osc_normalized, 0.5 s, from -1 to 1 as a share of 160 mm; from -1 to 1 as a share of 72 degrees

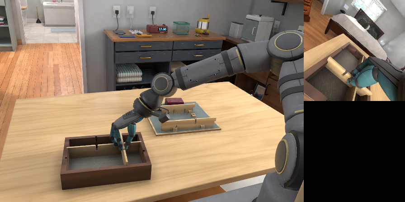R 413 263 59, -6 6 -100, 18 98 5, 1, tips 13 31 105, 17 43 106, 3 46 105. Base. Camera -178 414 503, 84 -33 -43, -34 -94 6

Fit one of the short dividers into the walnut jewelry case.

[-0.006, -0.005, -0.044, -0.005, 0.006, -0.001, 1.00, 0.000, 0.000, 0.000, 0.000, 0.000, 0.000, 0.000, 0.000, 0.000, 0.000, 0.000, 0.000]
